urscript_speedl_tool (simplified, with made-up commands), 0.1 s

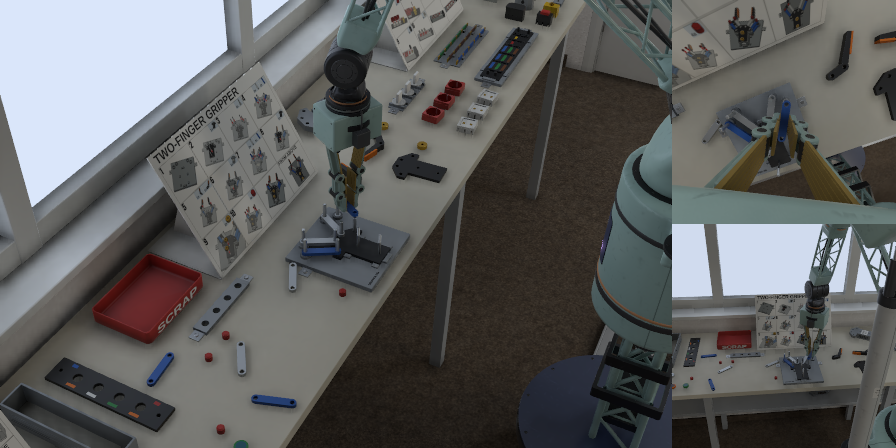R 26 1214 1517, 0 100 0, 84 0 54, 15. Base. Camera 2105, 0 65 76, 100 0 0

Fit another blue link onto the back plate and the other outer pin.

speedl(in_tool([-0.004, -0.003, 0.029, 0.00, 0.00, 0.00]), a=5)
rq_move(254)
set_base([0.000, 0.000, 0.00])
